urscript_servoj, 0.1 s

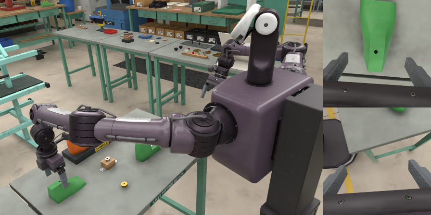R joints 100 68 -100 90 -76 31 25, 491 -305 159, 0 50 -87, 100 0 0, 110. L joints 102 52 -123 53 -76 20 14, 549 512 91, 0 0 -100, -98 -22 0, 102. Torso joints 700. Base. Camera -341 675 820, 69 -54 -48, -64 -77 -5
servoj([1.7449, 1.1943, -1.7525, 1.5762, -1.3340, 0.5450, 0.4409]) # right
rq_move(0) # right
servoj([1.7831, 0.9074, -2.1382, 0.9254, -1.3200, 0.3435, 0.2463]) # left
rq_move(20) # left
set_torso([0.700])
set_base([0.000, 0.000, 0.0000])

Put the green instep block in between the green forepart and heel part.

servoj([1.7447, 1.1931, -1.7527, 1.5747, -1.3341, 0.5453, 0.4406]) # right
servoj([1.7669, 0.9009, -2.1371, 0.9147, -1.3087, 0.3469, 0.2467]) # left
rq_move(52) # left
set_base([0.000, 0.000, 0.0003])
